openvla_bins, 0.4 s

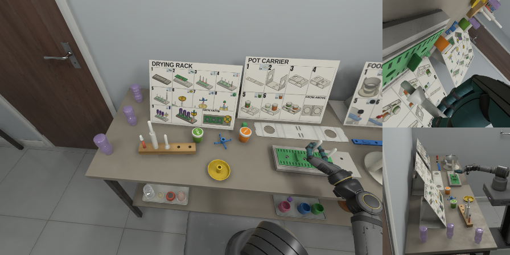R 470 74 666, 34 -69 63, -94 -29 18, 7, tips 13 27 104, 17 47 106, 3 48 105. Base. Head 5 50. Camera 679, 0 -64 -77

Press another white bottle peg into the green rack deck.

129 130 130 128 129 127 0 128 128 128 128 128 128 128 128 128 128 128 128 128 128
